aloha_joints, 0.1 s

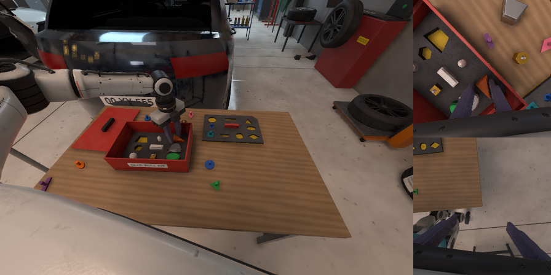R joints -7 114 33 110 -58 104 -148, 336 -380 333, 0 0 -100, 0 -100 0, 128. L joints 90 49 -104 91 90 -76 112, 497 281 41, 0 0 -100, 93 -36 0, 37. Torso joints 375. Base. Head 17 49. Camera 145 23 521, 62 19 -76, 30 -96 0
[1.570, 0.849, -1.821, 1.588, 1.565, -1.324, 1.948, 0.29, -0.123, 1.983, 0.580, 1.921, -1.019, 1.809, -2.577, 1.00, 0.375, 0.000, 0.000, 0.000, 0.300, 0.860]

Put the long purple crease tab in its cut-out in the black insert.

[1.629, 0.917, -1.791, 1.653, 1.591, -1.397, 1.895, 0.29, -0.122, 1.984, 0.580, 1.923, -1.018, 1.809, -2.575, 1.00, 0.375, 0.000, 0.000, 0.000, 0.298, 0.860]
